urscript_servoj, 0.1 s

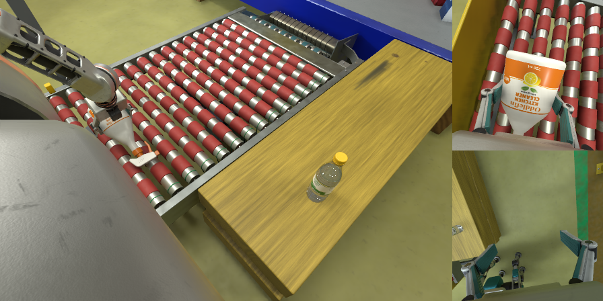R joints 126 54 -75 85 137 -133 80, 705 -425 413, 0 0 -100, 0 -100 0, 144. L joints 36 95 -56 100 63 -51 141, 379 758 69, 0 41 -91, 100 0 0, 101. Torso joints 73. Camera 281 54 724, 39 43 -81, 74 -67 0
servoj([2.1982, 0.9384, -1.3006, 1.4770, 2.3988, -2.3217, 1.3912]) # right
rq_move(0) # right
servoj([0.6350, 1.6639, -0.9750, 1.7468, 1.1019, -0.8980, 2.4645]) # left
rq_move(76) # left
set_torso([0.073])

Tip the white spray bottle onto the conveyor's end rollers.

servoj([2.1969, 0.9394, -1.3003, 1.4776, 2.3979, -2.3211, 1.3902]) # right
servoj([0.6184, 1.6054, -0.9865, 1.6458, 1.0604, -0.8532, 2.4306]) # left
rq_move(96) # left
